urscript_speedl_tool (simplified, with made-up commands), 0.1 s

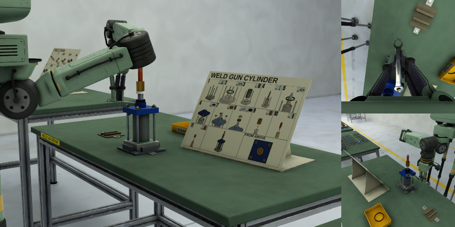R -201 236 1772, -3 100 -8, 58 8 81, 12. Base. Camera 408, 0 17 99, 100 0 0

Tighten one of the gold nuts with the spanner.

speedl(in_tool([-0.016, 0.006, -0.001, -0.22, 0.06, -0.02]), a=5)
rq_move(254)
set_base([0.000, 0.000, 0.00])
